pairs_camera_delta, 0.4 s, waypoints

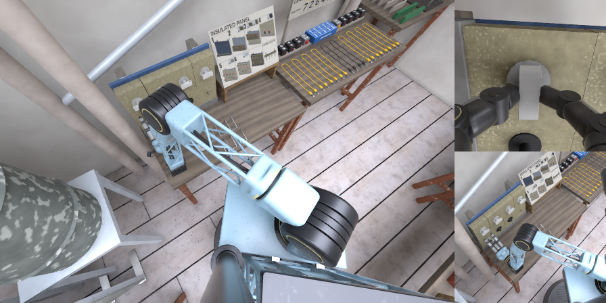R -408 -137 1047, -54 -77 33, 1 -40 -92, 16, tips 0 -22 175, 30 94 176, 0 17 177, -30 95 176. Base. Camera 1016, 0 -42 -91

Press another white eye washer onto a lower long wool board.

position x=-2 y=-4 z=+2 rotation rx=-0.1 ry=+0.0 rz=-0.1 grip=-15 thumb thumb_x=+0 thumb_y=+18 thumb_z=-7 index index_x=+0 index_y=+0 index_z=+0 middle middle_x=+0 middle_y=-29 middle_z=-14 ring ring_x=+0 ring_y=+1 ring_z=+0 | base forward=+0 left=+0 turn_left=+0.0
